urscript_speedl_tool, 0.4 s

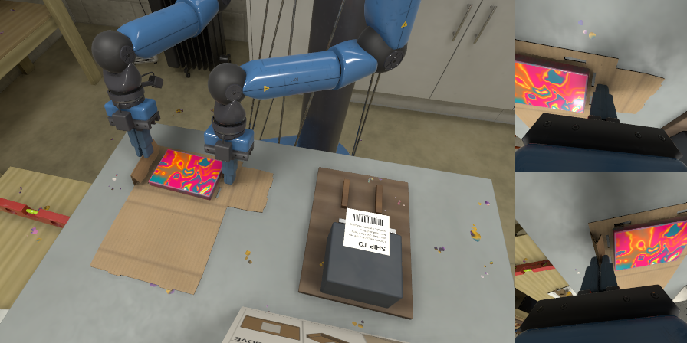R -280 553 464, 0 96 -27, 97 -6 -23, 7. L -81 587 408, -7 96 -25, 96 0 -27, 0. Base. Camera 1385, -2 81 58, 100 3 0

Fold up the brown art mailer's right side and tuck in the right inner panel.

speedl(in_tool([0.004, 0.030, 0.019, -0.04, 0.00, 0.01]), a=5) # right
rq_move(233) # right
speedl(in_tool([0.000, 0.000, 0.000, 0.00, 0.00, 0.00]), a=5) # left
rq_move(255) # left
set_base([0.000, 0.000, 0.000])
